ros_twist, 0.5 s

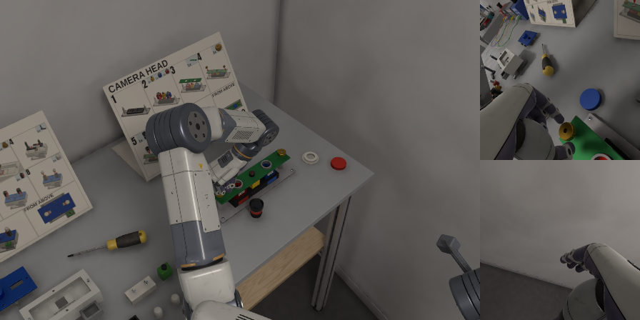R 519 42 274, 0 0 -100, 100 0 0, 96, tips 15 -12 123, 21 106 124, 4 106 125, -13 107 122, -28 104 102. L 196 638 86, -1 -6 -100, 100 6 -1, 17, tips 15 -25 124, 15 -69 125, 7 -44 63, -10 -43 56, -22 -41 51. Base. Camera -17 -206 1097, 21 67 -72, 95 -30 0

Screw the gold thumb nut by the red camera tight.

right_twist: {linear: {x: 0.000, y: 0.000, z: 0.000}, angular: {x: 0.00, y: 0.00, z: 0.00}}
right_gripper: {position: 0.096}
right_thumb: {thumb_x: 0.000, thumb_y: 0.000, thumb_z: 0.000}
right_index: {index_x: 0.000, index_y: 0.000, index_z: 0.000}
right_middle: {middle_x: 0.000, middle_y: 0.000, middle_z: 0.000}
right_ring: {ring_x: 0.000, ring_y: 0.000, ring_z: 0.000}
right_little: {little_x: 0.000, little_y: 0.000, little_z: 0.000}
left_twist: {linear: {x: 0.000, y: 0.000, z: 0.008}, angular: {x: 0.08, y: -0.02, z: 0.00}}
left_gripper: {position: 0.021}
left_thumb: {thumb_x: 0.000, thumb_y: 0.000, thumb_z: 0.000}
left_index: {index_x: 0.000, index_y: 0.000, index_z: 0.000}
left_middle: {middle_x: -0.002, middle_y: 0.000, middle_z: 0.015}
left_ring: {ring_x: 0.000, ring_y: 0.006, ring_z: 0.013}
left_little: {little_x: 0.000, little_y: 0.003, little_z: 0.014}
cmd_vel: {linear: {x: 0.000, y: 0.000}, angular: {z: 0.000}}
